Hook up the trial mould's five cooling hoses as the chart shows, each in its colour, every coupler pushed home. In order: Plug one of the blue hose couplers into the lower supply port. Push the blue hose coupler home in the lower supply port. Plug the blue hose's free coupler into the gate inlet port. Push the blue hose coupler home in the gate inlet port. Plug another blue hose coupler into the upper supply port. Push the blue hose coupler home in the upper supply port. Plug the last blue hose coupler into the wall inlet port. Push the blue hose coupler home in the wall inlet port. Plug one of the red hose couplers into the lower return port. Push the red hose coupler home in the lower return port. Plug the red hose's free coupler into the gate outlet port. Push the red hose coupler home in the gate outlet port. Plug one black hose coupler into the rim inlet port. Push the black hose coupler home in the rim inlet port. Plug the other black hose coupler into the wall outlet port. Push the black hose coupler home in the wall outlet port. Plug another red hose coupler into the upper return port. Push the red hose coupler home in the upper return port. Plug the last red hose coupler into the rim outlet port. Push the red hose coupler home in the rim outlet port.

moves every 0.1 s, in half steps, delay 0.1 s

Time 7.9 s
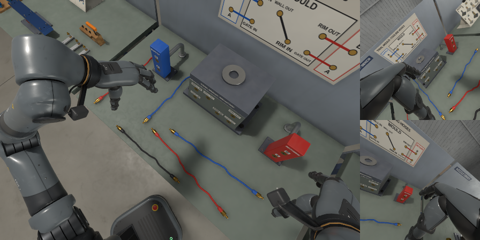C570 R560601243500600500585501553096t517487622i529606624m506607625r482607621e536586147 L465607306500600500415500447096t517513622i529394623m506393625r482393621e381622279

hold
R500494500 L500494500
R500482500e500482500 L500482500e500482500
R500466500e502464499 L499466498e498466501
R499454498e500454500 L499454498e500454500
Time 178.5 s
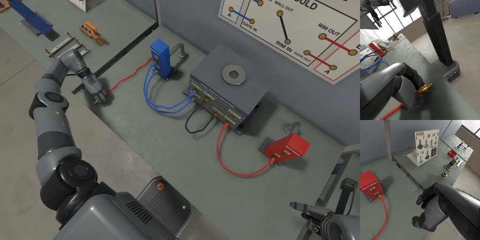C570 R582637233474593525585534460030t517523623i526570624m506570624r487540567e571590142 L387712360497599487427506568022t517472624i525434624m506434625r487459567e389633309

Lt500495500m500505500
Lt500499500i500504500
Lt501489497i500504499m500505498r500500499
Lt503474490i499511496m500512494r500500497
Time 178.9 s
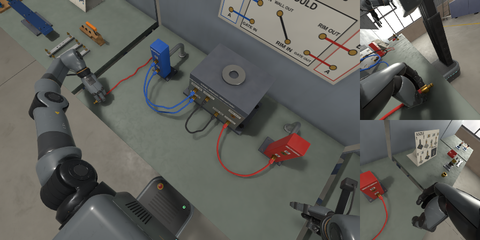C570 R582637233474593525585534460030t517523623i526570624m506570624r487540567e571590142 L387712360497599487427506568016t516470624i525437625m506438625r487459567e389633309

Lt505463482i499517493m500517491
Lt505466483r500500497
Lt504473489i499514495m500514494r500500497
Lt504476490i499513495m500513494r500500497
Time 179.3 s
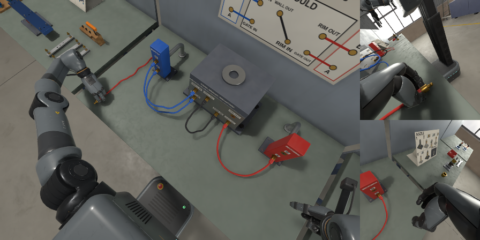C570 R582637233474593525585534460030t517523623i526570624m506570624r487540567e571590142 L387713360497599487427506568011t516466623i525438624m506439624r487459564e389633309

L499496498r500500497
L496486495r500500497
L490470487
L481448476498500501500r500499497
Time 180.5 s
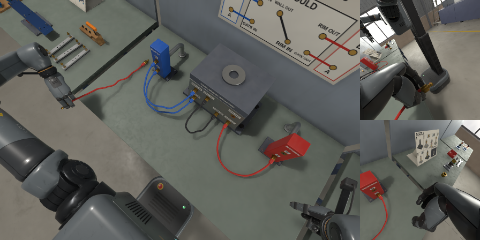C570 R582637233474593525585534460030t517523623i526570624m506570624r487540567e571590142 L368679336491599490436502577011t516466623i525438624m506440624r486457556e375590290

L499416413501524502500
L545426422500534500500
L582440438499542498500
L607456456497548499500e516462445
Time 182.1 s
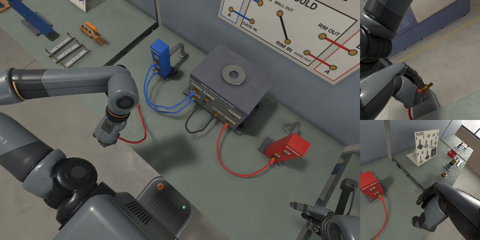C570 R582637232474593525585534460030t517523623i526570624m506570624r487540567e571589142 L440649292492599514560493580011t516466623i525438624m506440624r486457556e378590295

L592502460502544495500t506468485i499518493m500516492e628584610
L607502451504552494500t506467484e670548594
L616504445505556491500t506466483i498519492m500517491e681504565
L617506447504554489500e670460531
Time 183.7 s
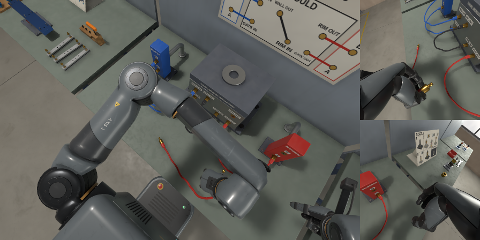C570 R582637232474593525585534460030t517523623i526570624m506570624r487540567e571589142 L541661251554584489576447463011t517466623i525438624m506440624r486457556e477598305

L620544505488528481500
L617548519488520483500
L613552529489514485500
L607556541490510487500
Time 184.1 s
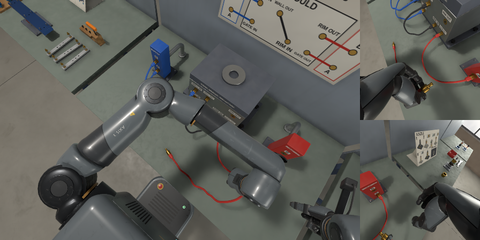C570 R582637233474593525585534460030t517523623i526570624m506570624r487540567e571589142 L563670251559576474562436454011t517466623i525438624m506440624r486457556e483606301

L591552543492506491500
L574544540492504492500
L550530531495502493500
L531518521
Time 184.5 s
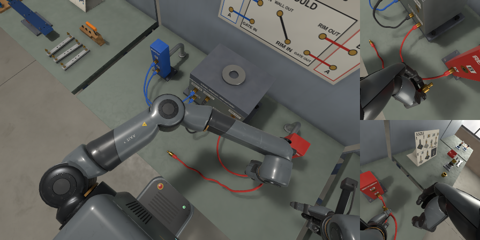C570 R583637233474593525585534460030t517523623i526570624m506570624r487540567e571589142 L583681258561571466555431454011t517466623i525438624m506440624r486457556e489616295

L515508513498500496500
L505504507t504471488i499517494m500514494
Lt504476491i499514495m500512495
hold
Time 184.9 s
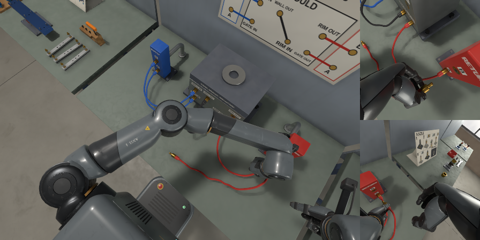C570 R582637233474593525585534460030t517523623i526570624m506570624r487540567e571589142 L587683261562570465554429454011t517466623i525438624m506440624r486457556e490618293

hold
hold
hold
L512490519503504497500
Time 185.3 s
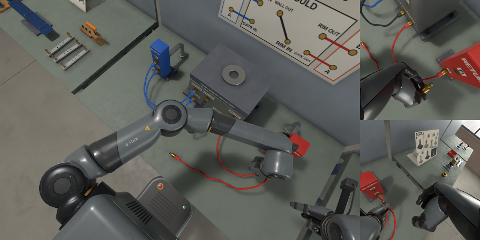C570 R582637233474593525585534460030t517523623i526570624m506570624r487540567e571589142 L588683261562570465553429454011t517467623i525438624m506440624r486457556e490618293

L529482536507510495500
L535486541505508496500
L535496540t504473489i499515495
L528500534t504475490i499514495
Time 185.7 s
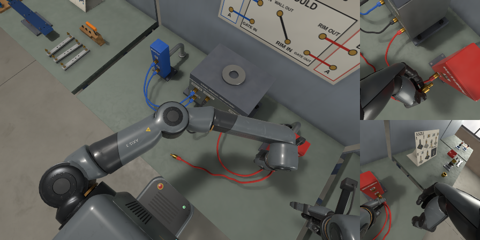C570 R582637233474593525585534460030t517523623i526570624m506570624r487540567e571589142 L593681268562569464549429449011t517467623i525438624m506440624r486457556e491618291

L519498524t504473489i499515495
L509498511t504474490i499514495
Lt504475490
L500500500
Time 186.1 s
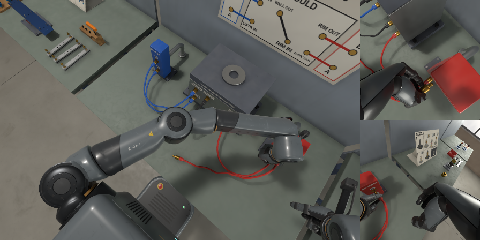C570 R582637233474593525585534460030t517523623i526570624m506570624r487540567e571589142 L597681273562569464549429450011t517467623i525438624m506440624r486457556e493619288

hold
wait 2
L502500504
L505500507
L505500507
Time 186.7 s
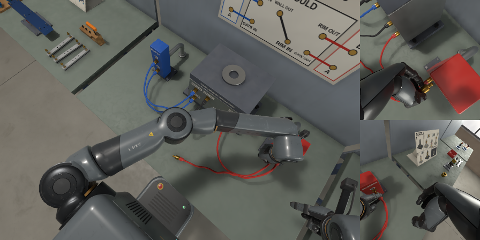C570 R582637233474593525585534460030t517523623i526570624m506570624r487540567e571589142 L597681273563569464549429449011t517467623i525438624m506440624r486457556e494619288

L506500508
L508498509
L508498508
L506498508
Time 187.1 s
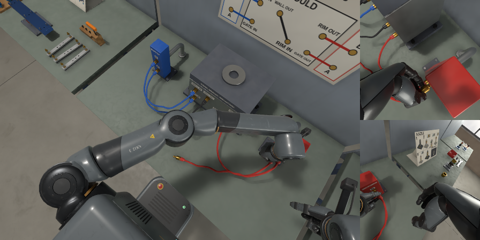C570 R582637233474593525585534460030t517523623i526570624m506570624r487540567e571589142 L599681275562569464549429450011t517467623i525438624m506440624r486457556e495619286

L507498510t504472488i499516494m500513494
L510500513t505468486i499518493m500515493
L511500515t505465483i498520492m500516492
hold
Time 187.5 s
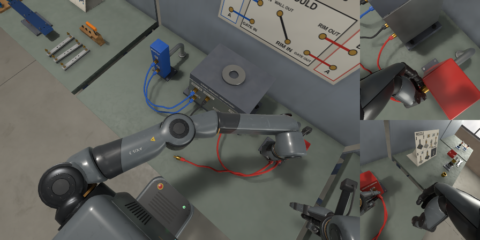C570 R582637232474593525585534460030t517523623i526570624m506570624r487540567e571589142 L600681276562569463549429450011t516466623i525438624m506440624r486457556e496620283

L506498508
hold
L501500502500500500500
hold
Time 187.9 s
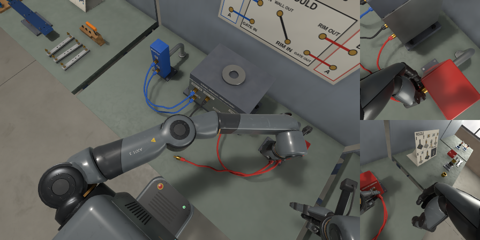C570 R582637232474593525585534460030t517523623i526570624m506570624r487540567e571589142 L600681276562569464549429450011t515466623i525438624m506440624r486457556e496620283

hold
hold
hold
hold
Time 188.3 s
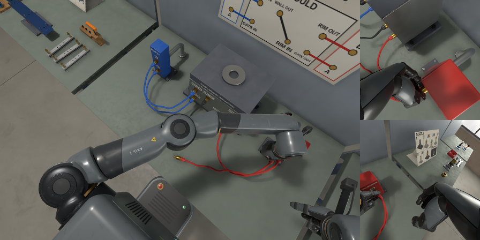C570 R582637233474593525585534460030t517523623i526570624m506570624r487540567e571589142 L600681276562569463550429450011t516466623i525438624m506440624r486457556e496620283

L501498502t506470487i499517493m500514493
L501498502501498497500t502487496i499507498m500506498
Lt500501500i500499500m500499500
Li500499500
L502498504500500500500t500501500i500499500m500498500
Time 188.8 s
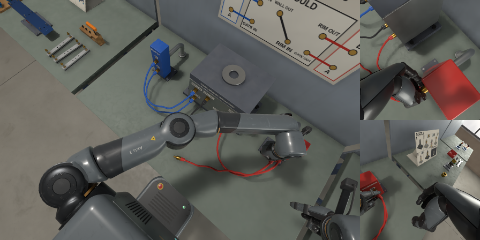C570 R582637233474593525585534460030t517523623i526570624m506570624r487540567e571589142 L600681276563569464549429450013t516467623i525437625m506439625r486457556e495620284

Lt500501500i500498500m500498500
L500500500t500502500i500498500m500497500
Lt500502499i500498499m500498499
Li500499500
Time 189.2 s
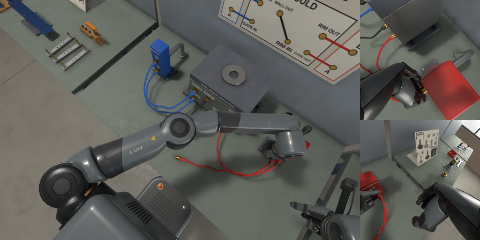C570 R583637233474593525585534460030t517523623i526570624m506570624r487540567e571589142 L600681277563569464549429450017t515469623i525435625m506436625r486457556e495620284

L495500493t501502500r500501502
L490502487i500501500r500501505
L483504475497496503500i500502500r500501505
L473504464493492505500r500501505
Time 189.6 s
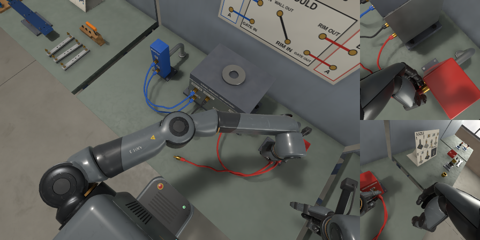C570 R583637233474593525585534460030t517523623i526570624m506570624r487540567e571589142 L599681275563569464549429450021t516471623i525434625m506435624r487458558e495619285

L479502472493492505500r500501505
L491500489r500501504
Lr500501503
Lr500500502
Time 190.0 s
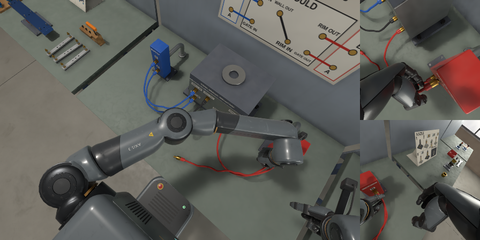C570 R582637233474593525585534460030t517523623i526570624m506570624r487540567e571589142 L596682270563570465554429455021t516472623i525435625m506435624r487459564e494619288

hold
L500500500r500500501
Lt501498500i500502500m500501500
Lt501496500i500505500m500504500
hold
Lt500496500i500505500m500504500
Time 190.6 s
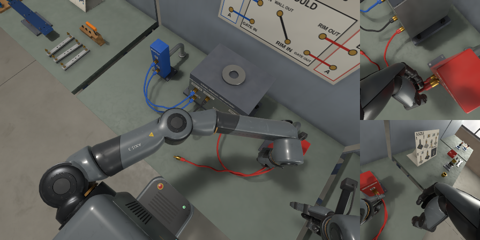C570 R582637233474593525585534460030t517523623i526570624m506570624r487540567e571589142 L596682270562570464554429455018t517470623i525437625m506436624r487460567e494619287

Lt500497500i500505500m500504500
Lt500497500i500503500m500504500
Lt500497500i500499500m500504500
Lt500496500m500505500
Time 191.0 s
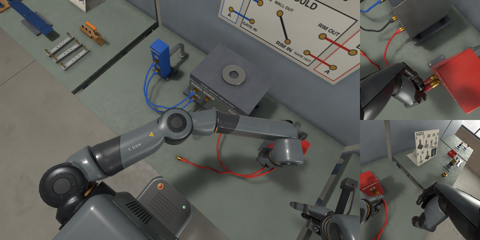C570 R582637233474593525585534460030t517523623i526570624m506570624r487540567e571589142 L596682270562570464554429455009t517466623i524442625m506440624r487460567e494619287

Lm500505500
Lt500496500m500506500
Lt500495500m500506499
Lt499494500m500507499
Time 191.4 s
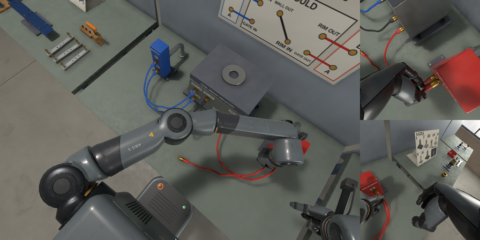C570 R582637233474593525585534460030t517523623i526570624m506570624r487540567e571589142 L596682270562570464554429455006t517464624i525440625m506443626r487460567e494619287

Lt500493500m500508499
Lt501486495i499508498m500510495r500500499
Lt503470487i499516495m500517490r500500497
Lt504463481i498520493m500521487
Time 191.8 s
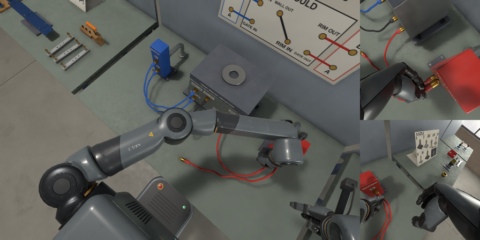C570 R582637233474593525585534460030t517523623i526570624m506570624r487540567e571589142 L596682270562570464554429455003t517463625i524442625m506445627r487460566e494619287

Lt503469486i499515494m500518490r500500497
L505500507t503471487i499514495m500517491r500500497
L508498514t504467485i499516494m500518490r500500497
L511498519t505463482i499518492m500520488r500500497
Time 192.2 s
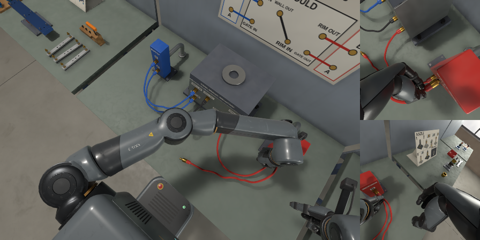C570 R582637233474593525585534460030t517523623i526570624m506570624r487540567e571589142 L596682270562570464554429455001t517463625i524443625m506447626r487460563e494619287

L514500527t504464483i499517493m500519489r500500497
L515502530t504469486i499515494m500517490
L516502532t503474489i499512495m500515492r500499499
L516500532t502479492i499510496m500512493r500498500
